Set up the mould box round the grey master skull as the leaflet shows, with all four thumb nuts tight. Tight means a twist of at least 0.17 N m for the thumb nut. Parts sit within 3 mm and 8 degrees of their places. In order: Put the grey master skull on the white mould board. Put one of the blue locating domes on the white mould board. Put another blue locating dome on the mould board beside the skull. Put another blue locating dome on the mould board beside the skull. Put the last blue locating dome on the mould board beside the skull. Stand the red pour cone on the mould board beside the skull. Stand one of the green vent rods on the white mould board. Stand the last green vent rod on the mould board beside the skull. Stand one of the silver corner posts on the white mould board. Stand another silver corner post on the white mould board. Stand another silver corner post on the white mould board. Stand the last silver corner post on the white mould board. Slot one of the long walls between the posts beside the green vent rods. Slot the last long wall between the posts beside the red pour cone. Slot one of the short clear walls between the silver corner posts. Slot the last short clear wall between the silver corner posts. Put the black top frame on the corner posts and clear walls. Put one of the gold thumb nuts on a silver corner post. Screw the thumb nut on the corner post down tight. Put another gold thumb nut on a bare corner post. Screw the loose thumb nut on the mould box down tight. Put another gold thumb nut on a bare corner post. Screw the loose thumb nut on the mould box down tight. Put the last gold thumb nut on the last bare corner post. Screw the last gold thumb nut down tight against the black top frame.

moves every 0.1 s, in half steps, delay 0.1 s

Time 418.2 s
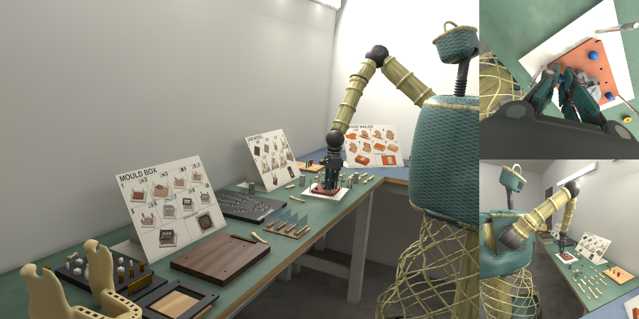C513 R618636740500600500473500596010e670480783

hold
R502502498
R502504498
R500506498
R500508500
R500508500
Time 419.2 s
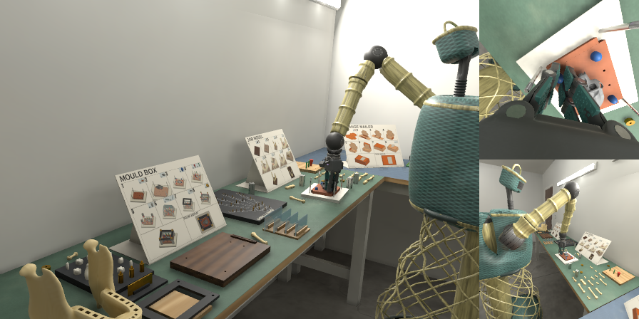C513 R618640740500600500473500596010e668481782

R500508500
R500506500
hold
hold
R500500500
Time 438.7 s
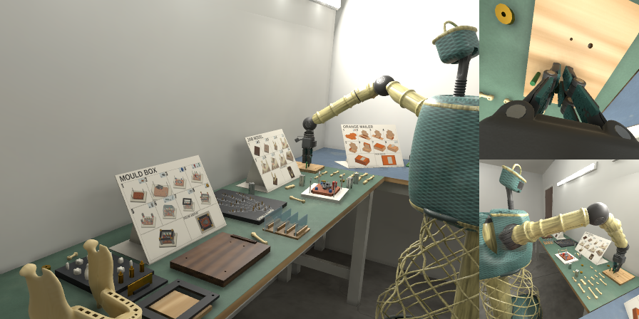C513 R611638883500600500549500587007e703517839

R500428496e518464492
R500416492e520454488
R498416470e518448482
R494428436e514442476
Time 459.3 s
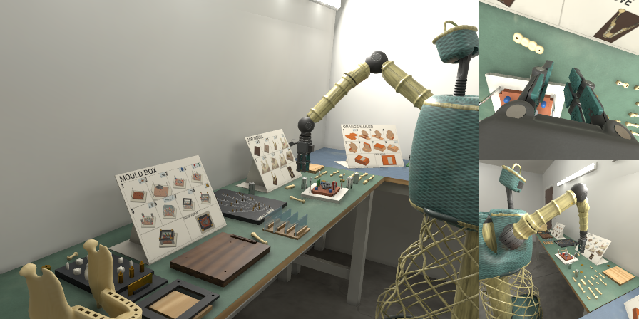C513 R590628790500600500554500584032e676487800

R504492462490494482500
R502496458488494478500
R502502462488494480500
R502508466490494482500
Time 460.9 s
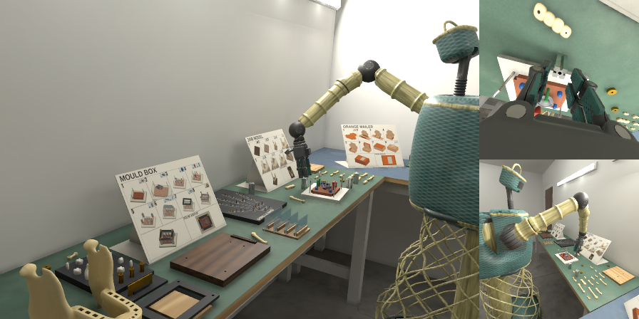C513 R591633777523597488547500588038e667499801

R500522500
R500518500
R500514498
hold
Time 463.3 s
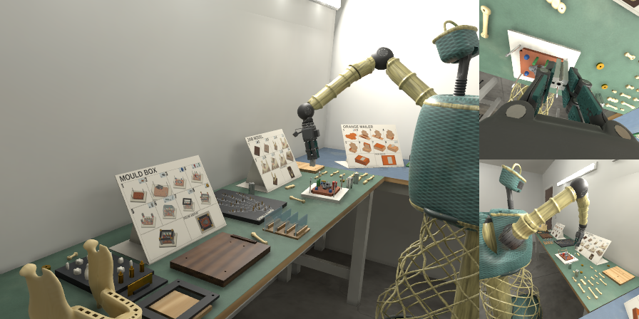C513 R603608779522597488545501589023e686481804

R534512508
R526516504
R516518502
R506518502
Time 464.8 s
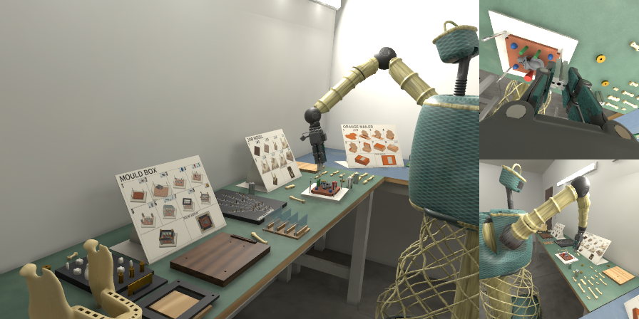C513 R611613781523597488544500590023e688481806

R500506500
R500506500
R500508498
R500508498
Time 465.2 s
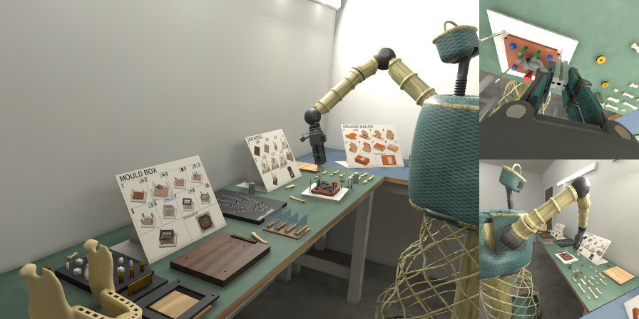C513 R611615781523597489544500590023e687482806

R500508500
R500506500
R500504500
hold
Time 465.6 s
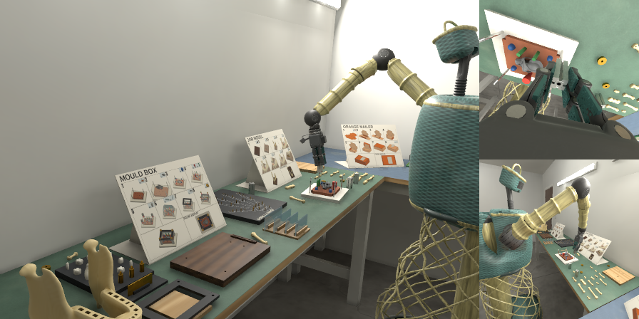C513 R611617781524597489544500590023e686483806

hold
hold
R500510500
R500522500
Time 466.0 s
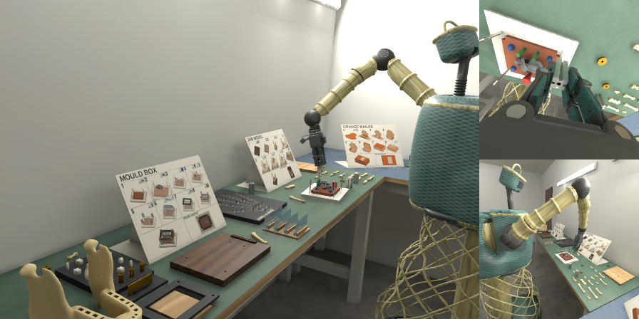C513 R611617781523597489544500590023e686483806

R500534500e486520506
R500540500e484524508
R500546500
R500538500
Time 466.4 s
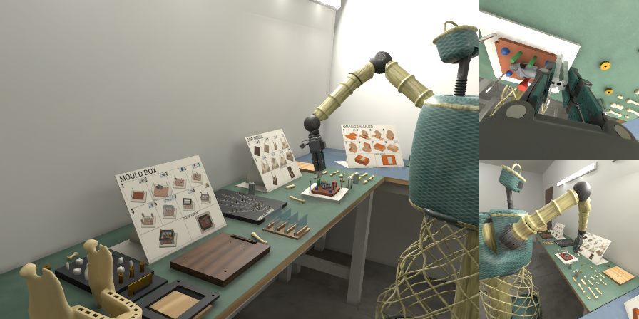C513 R611625781524596488544500590023e683487807

R500534500
R500530500
R500524500
R500520500
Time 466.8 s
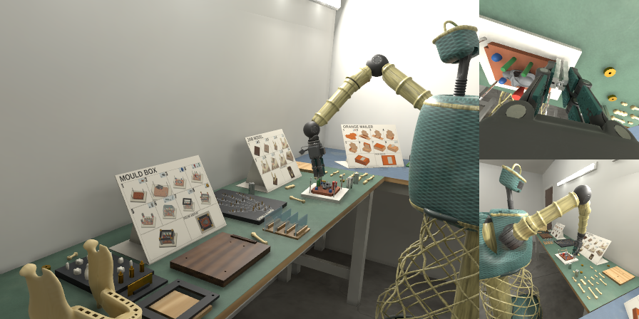C513 R611632781524597489544500590023e679491807

R500516500
R500512500
hold
R500502500
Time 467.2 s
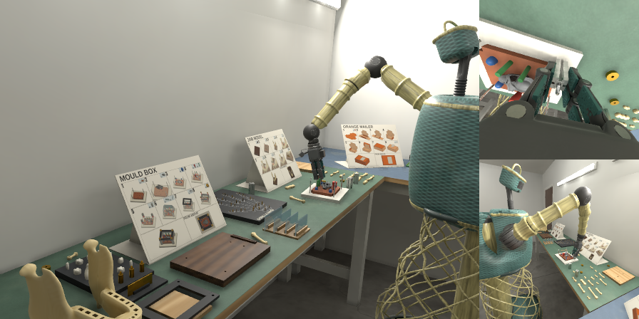C513 R611635781523597489544500590023e678492807

hold
hold
R500500500
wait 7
R500500500500500500520
hold
hold
hold
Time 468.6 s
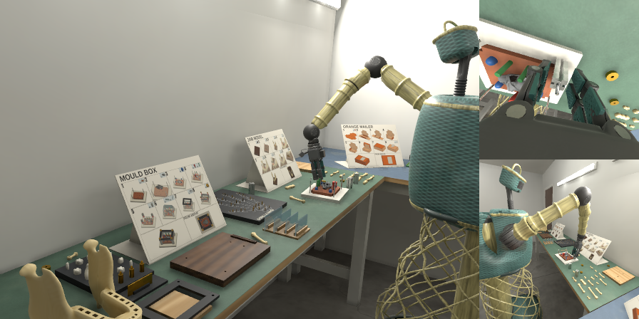C513 R611635781523597489544500590044e678492807

R500496498
R500480498
R500460500
R504438500
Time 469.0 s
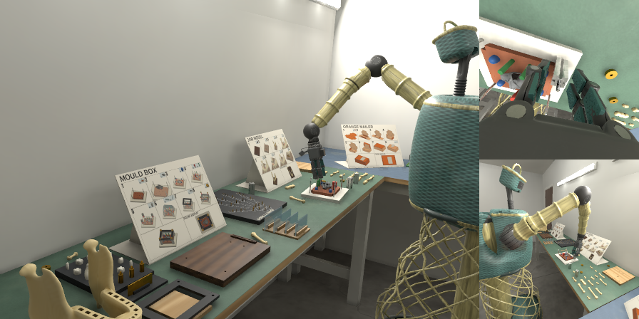C513 R611631781523597489544500590043e679490807

R512430502500502500500e542458500
R530444506502506504500e550456502
R552466512506510506500e554452500
R570482514508514508500e560446494
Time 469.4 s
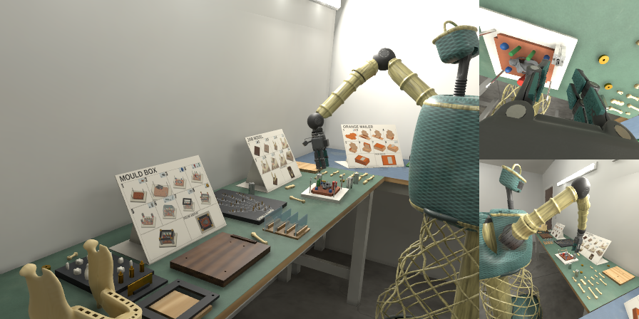C513 R618619782520597490548499588043e690479806

R580490516510516510500e564444490
R582496515510518512500
R580500518510520512500
R574502516508518512500
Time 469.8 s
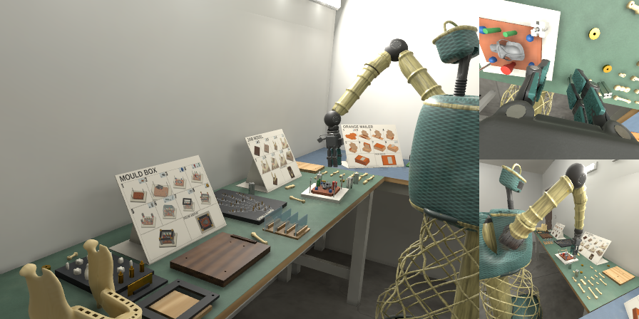C513 R635618785510599495559498580043e703467803

R566506514508516510500
R560510512506514508500
R554516510504512508500
R542520508504508506500
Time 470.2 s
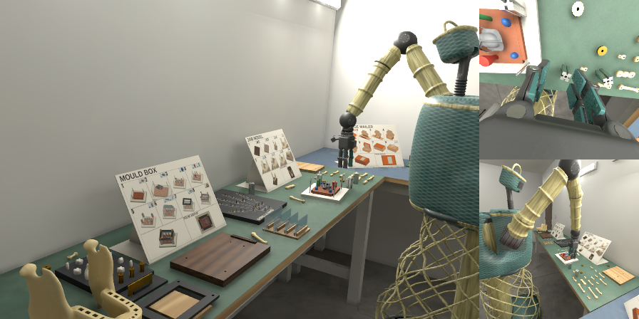C513 R649620788502600498568500573043e709460797

R532524508504506504500
R520526504e484502492
R512524502
R508522500
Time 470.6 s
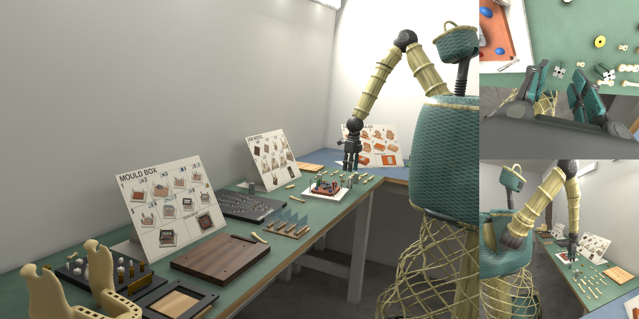C513 R654625789500600500570500571043e707459794

R504518500
hold
hold
hold
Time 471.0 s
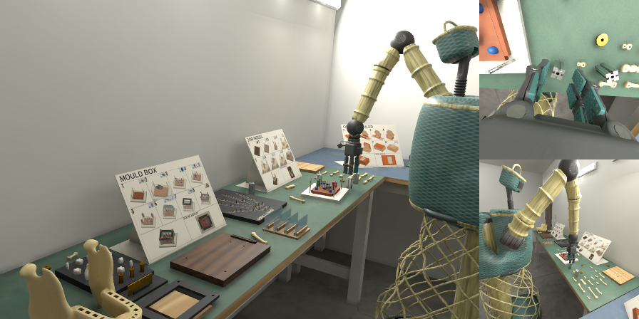C513 R654628789500600500570500571043e703461794

hold
hold
R500514496500502500494
R502528494500506500500
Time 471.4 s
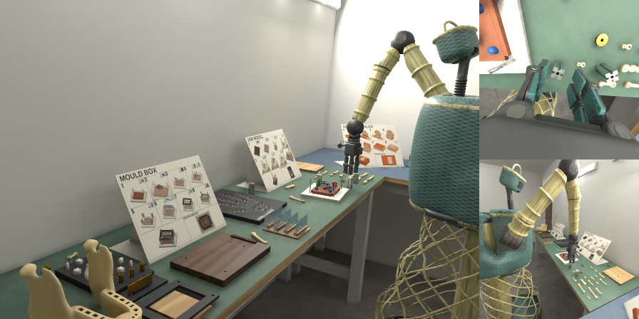C513 R655629789500600500570500571038e702462793

R502534494500506500500
R502532496500504500500
R502526498500504500500
R502524500
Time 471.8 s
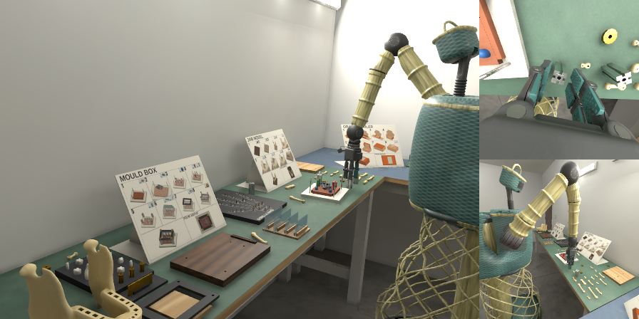C513 R655635788500600500573500568037e695464791

R500518500
R498512500
R500506498
hold
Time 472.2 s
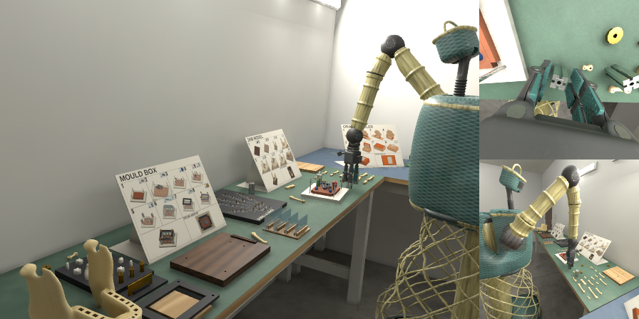C513 R655639788500600500573500568037e690467790

hold
R500500500
hold
hold
R500500500
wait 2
R500500500500500500462
hold
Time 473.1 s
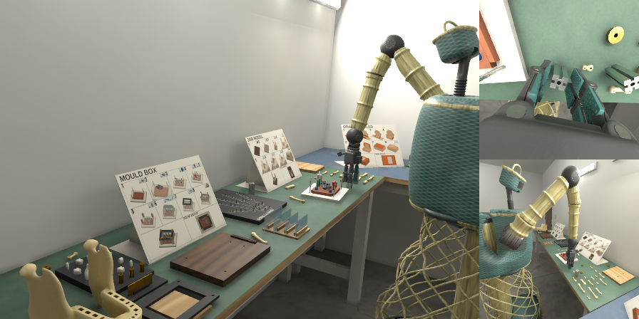C513 R655639788500600500573500568037e690467790

hold
hold
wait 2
R500492500
R500478500
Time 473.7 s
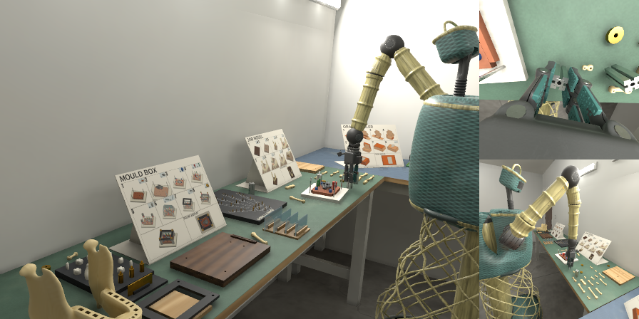C513 R655639788500600500573500568023e691467790

R500462500
R500446500e560470514
R500432498e578466518
R498418498e590462513
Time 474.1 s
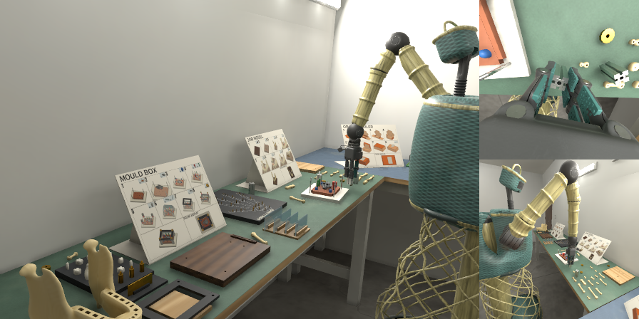C513 R655632788500600500573500568023e698462792

R484416488500498500500e580466506
R462422472500494500500
R438440454500492498500
R422462444500488498500
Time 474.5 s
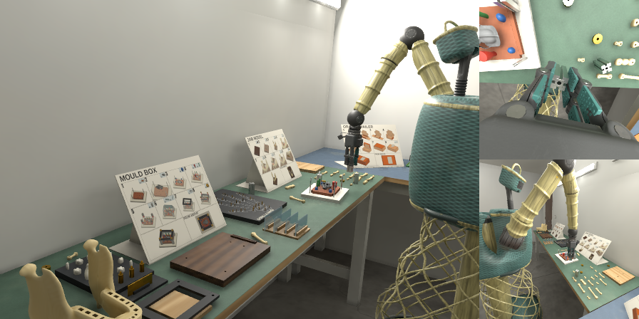C513 R651614786499600500572500569023e714455792

R414480439498484500500e454512486
R414492437498484502500e444520490
R416498437498484502500e438522486
R416500439498484502500e436524482
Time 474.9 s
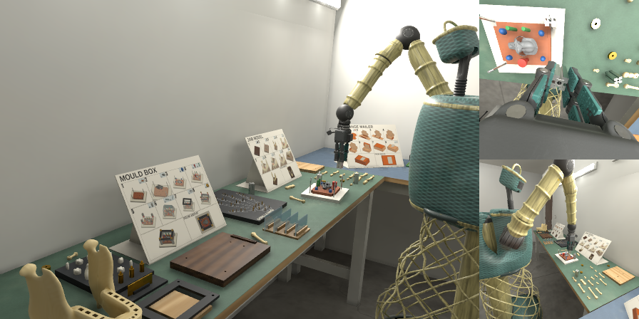C513 R631608771500600500563499578023e702457787

R418502441500484502500e440526482
R424502442500484500500
R430500446500486500500
R436500452498488502500
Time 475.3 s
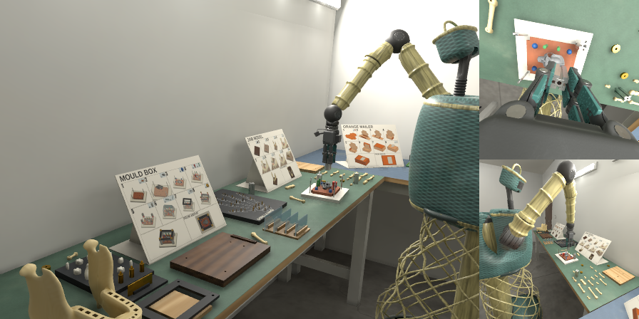C513 R614609759501600500553499585023e689463782

R442502456498490502500
R448502462500492502500e462522486
R454506466500492500500
R460508470500494500500
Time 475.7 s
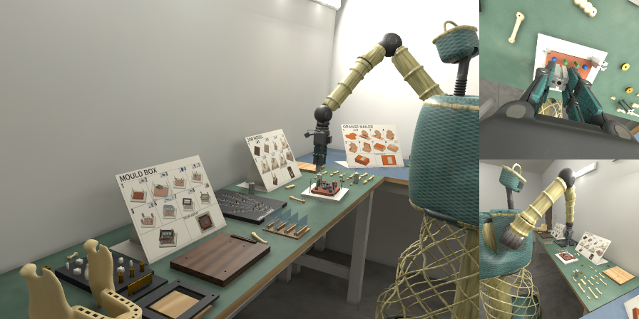C513 R602609751500600500548500588023e682466779

R468510474500496502500
R476514480500496502500
R484516488
R492516494
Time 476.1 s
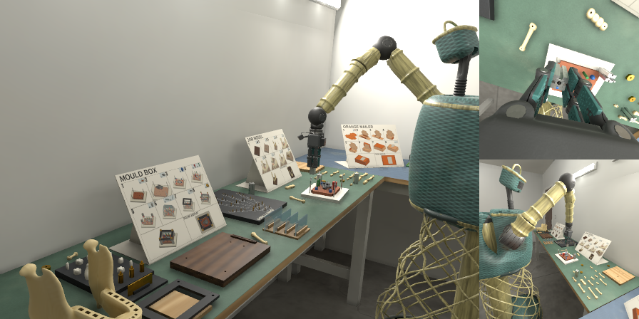C513 R595611745500600500544500590023e675470776

R498512498
hold
hold
hold
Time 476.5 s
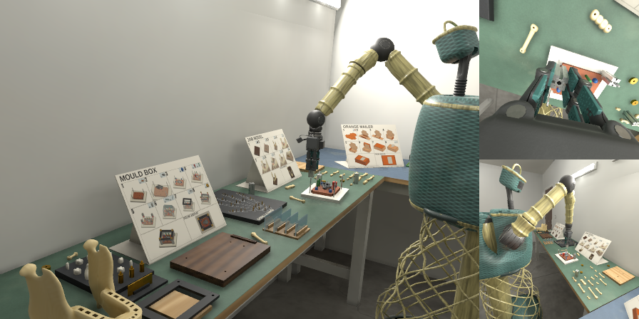C513 R594614744500600500544500590023e673472775

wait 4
R498500500
R498502500
R498504500
R500506500
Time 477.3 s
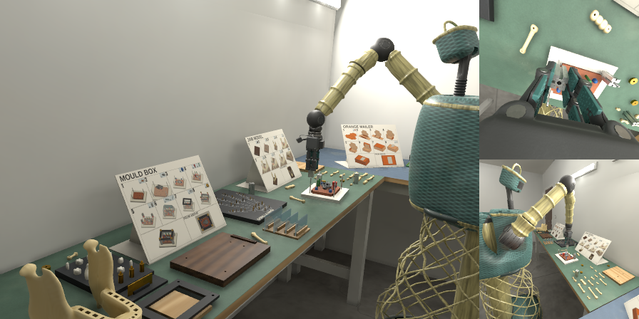C513 R594614744500600500544500590023e673472775

R500506500
R500508498
R500508500
R500510500
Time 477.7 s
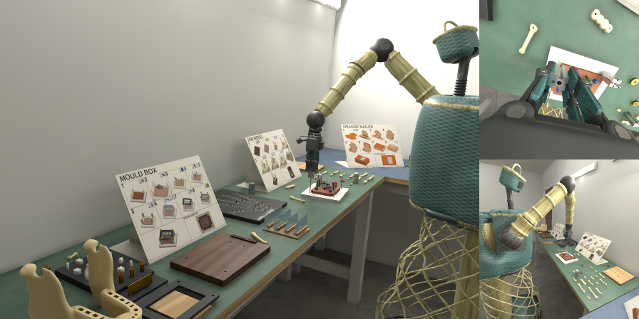C513 R594615744500600500544500590023e672473775

hold
hold
R500500500
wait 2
R500510500
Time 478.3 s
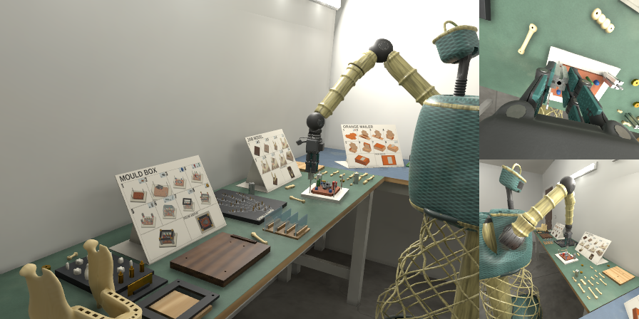C513 R594617744500600500544500590023e671473775

R500522500
R498534500e482520504
R498542498e478524504
R500556498e472528496
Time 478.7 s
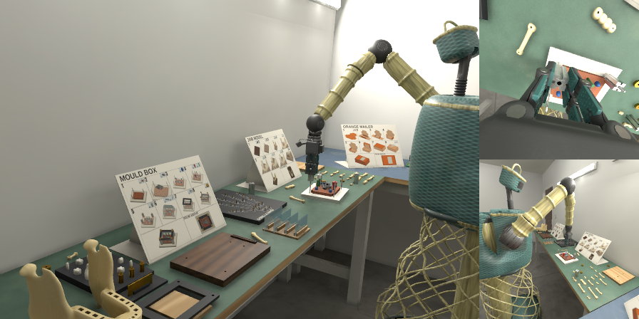C513 R594621744500600500544500590023e668477775

R498542500e478520494
R500530500e482516494
R500528500e484516494
R498526500e486514496
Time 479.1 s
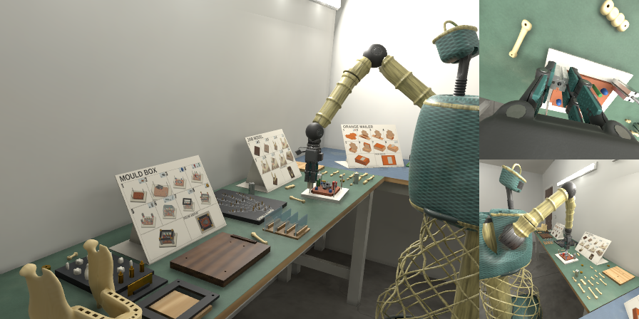C513 R594630744500600500544500590023e664480774

R498520500e490512498
R498514500e492508498
R498512500e494506500
Re496504500
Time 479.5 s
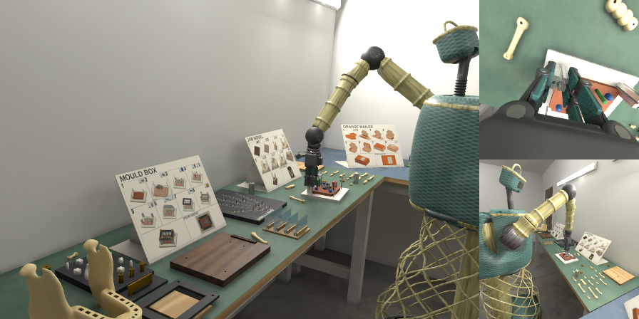C513 R594635744500600500544500590023e662483773

hold
hold
R500500500
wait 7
R500500500500500500520
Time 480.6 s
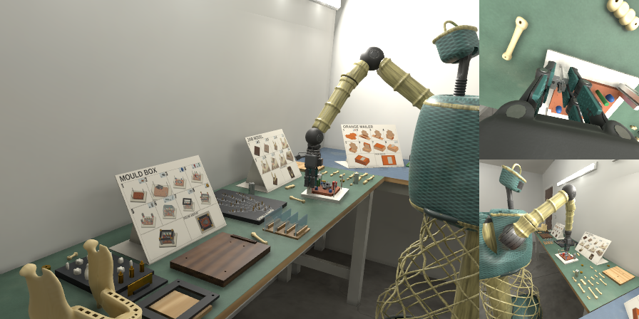C513 R594635744500600500544500590023e661483773

hold
hold
hold
R500494500
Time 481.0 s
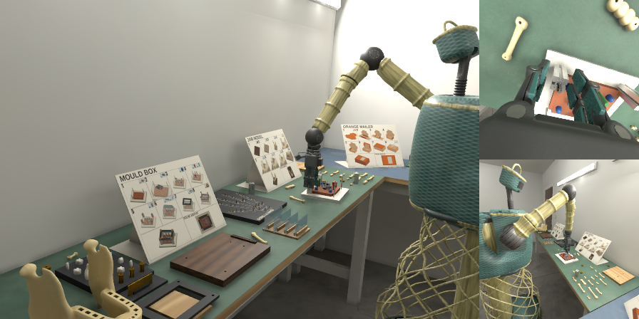C513 R594635744500600500544500590043e661483773

R500478500
R500458500
R504434504
R514426512e550460526
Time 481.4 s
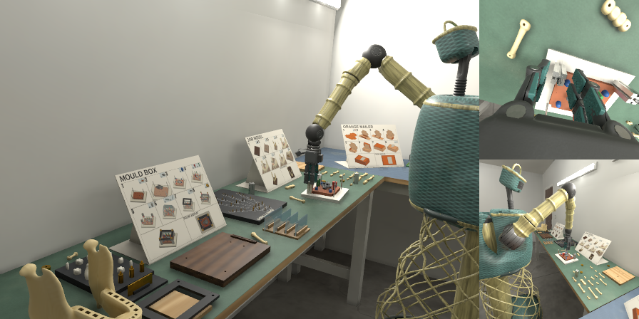C513 R594627745500600500544500590043e666478774

R540442538500496500500
R566466562498492500500
R576486572498490500500
R578494574500490498500e564480558
